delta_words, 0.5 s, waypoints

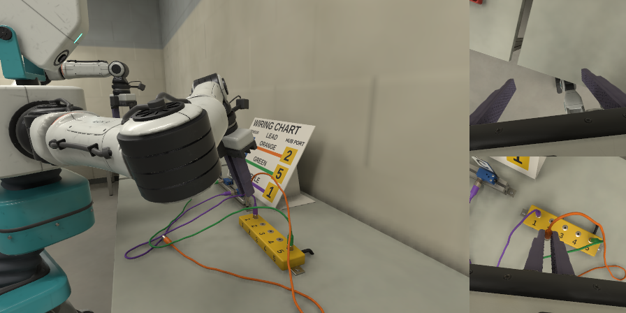R 23 228 607, 28 93 24, 65 0 -76, 12. L -451 145 1056, 0 100 0, 77 0 -63, 128. Base. Camera 363, -1 23 97, 100 2 0

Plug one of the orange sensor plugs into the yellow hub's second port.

R right 31 down 28 away 9 tipaway 13 ccw 18 tipright 11 close 12 L right 0 B500500500
